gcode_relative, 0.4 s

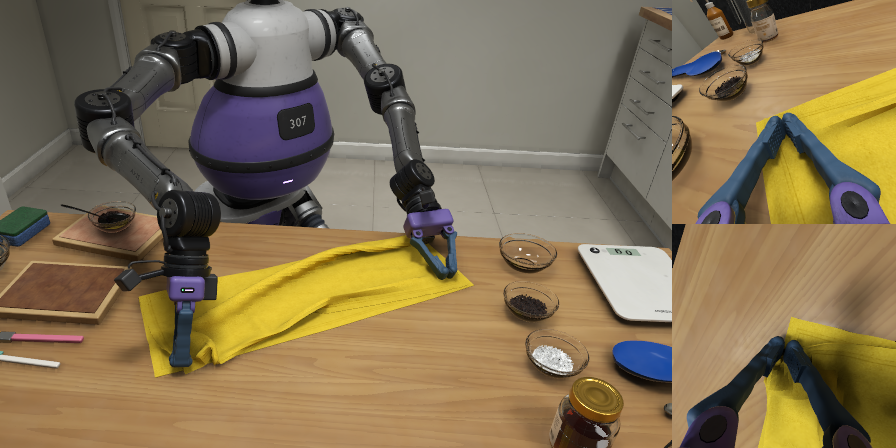R 660 -592 769, 36 -37 -86, -84 28 -47, 2. L 771 -121 768, 82 -39 -42, -44 -90 -1, 0. Camera 1231 -802 1356, -64 56 -53, 65 76 2

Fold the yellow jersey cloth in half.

T1 G91 G1 X-0.1 Y0.2 Z-0.6 A0.0 B0.0 C0.0 S5.6
T2 G91 G1 X5.5 Y14.9 Z0.0
